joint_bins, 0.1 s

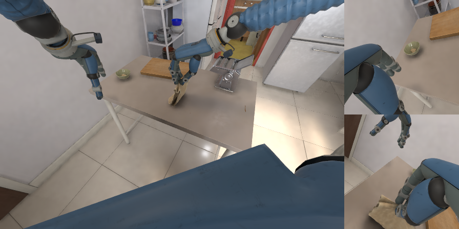R joints 145 51 24 115 -35 -19 -41, 627 -253 143, 11 13 -99, 59 79 17, 0, tips 28 66 196, 37 93 200, 8 90 199, -22 87 194. L joints 154 -16 4 110 30 -7 -14, 697 135 167, 0 0 -100, -100 0 0, 154, tips 26 17 196, 37 -167 198, 7 -168 200, -22 -169 194. Torso joints 99. Camera 94 -28 521, 63 -21 -75, -32 -95 0

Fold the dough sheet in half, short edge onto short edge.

128 138 127 131 125 130 123 0 128 128 128 128 127 128 128 128 128 128 128 128 128 128 128 128 128 128 128 255 128 128 128 128 128 128 128 128 128 128 128 128 128
